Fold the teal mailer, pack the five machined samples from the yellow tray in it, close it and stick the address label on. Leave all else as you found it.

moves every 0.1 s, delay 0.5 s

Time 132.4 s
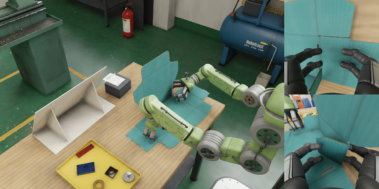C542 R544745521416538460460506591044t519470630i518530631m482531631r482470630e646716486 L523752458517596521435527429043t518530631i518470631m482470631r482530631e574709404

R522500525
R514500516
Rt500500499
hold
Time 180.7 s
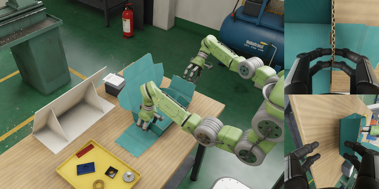C542 R572733539452568445456427448064t519460641i518540641m482540641r482460642e640688508 L509747463495600504436500423000t519509629i518494630m482492630r482507630e570697411

L505512504
L505515505
L504514503
hold
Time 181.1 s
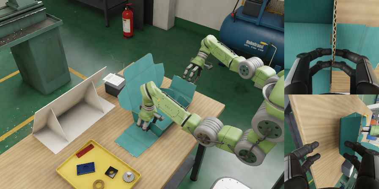C542 R572733539452568445456427448064t519460641i518540641m482540641r482460642e640688508 L509748463495600504436500423000t518509629i518494630m482492630r482507630e570697411

hold
hold
L501507498500501499500t501489493i500519486m500521485r500480486
L500506498499502499500t501492496i500515490m500517489r500483490
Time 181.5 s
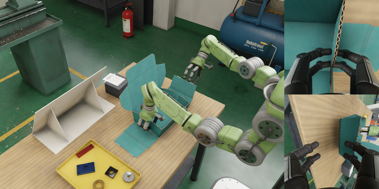C542 R572733539452568445456427448064t519460641i518540641m482540641r482460642e640688508 L510750464495600504436500423000t517509629i518494630m482492630r482507630e571698412

L499507496t501494497i500512492m500514491r500486492
L498507496t501495498i500510494m500512493r500488494
L497507495t500496498i499508495m499511494r499490495
L497506496t500497499i499507497m499510495r499491496
Li499506497m499509495r499492496
